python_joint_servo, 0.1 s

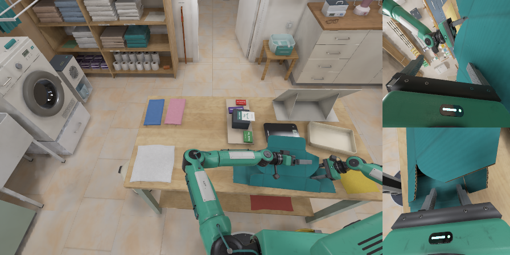R joints 69 68 -94 100 120 -49 -76, 528 -299 898, 4 65 -76, 100 -6 0, 50. L joints 76 22 -99 100 165 -3 141, 536 -173 1045, 10 -97 -21, 59 23 -77, 110. Torso joints 705. Base. Camera 53 326 1988, 58 8 -81, 7 -100 -5
right.servo_j([1.198, 1.183, -1.649, 1.742, 2.097, -0.847, -1.320])
right.gripper.move(0.050)
left.servo_j([1.326, 0.389, -1.736, 1.750, 2.882, -0.055, 2.455])
left.gripper.move(0.110)
torso.move(0.705)
base.move(0.000, 0.000, 0.000)

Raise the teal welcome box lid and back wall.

right.servo_j([1.191, 1.175, -1.658, 1.736, 2.081, -0.835, -1.315])
left.servo_j([1.326, 0.390, -1.734, 1.758, 2.872, -0.043, 2.446])
torso.move(0.704)
